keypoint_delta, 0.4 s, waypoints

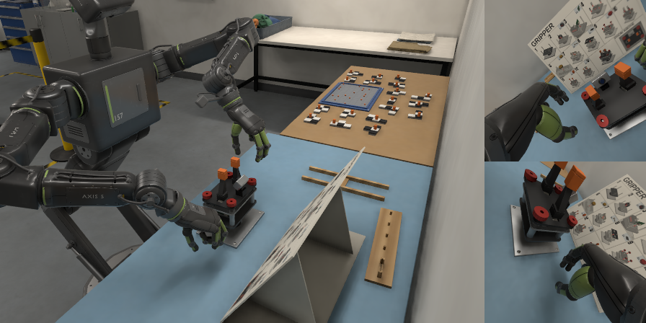R -102 614 671, 0 100 0, 95 0 32, 30, tips 15 24 124, 24 69 125, 6 69 125, -10 40 66, -21 39 59. L 9 495 911, 0 100 0, -85 0 52, 55, tips 15 -12 125, 24 -82 125, 6 -82 126, -10 -40 66, -21 -39 60. Base. Camera 673, -1 50 87, 100 2 0

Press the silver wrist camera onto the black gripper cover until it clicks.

R500500500496500499504500502t500500500i500500500m500501500l501500500 L521444538496500503503500498t500503500i500498500m500498500r500500500l500500500 B500500500
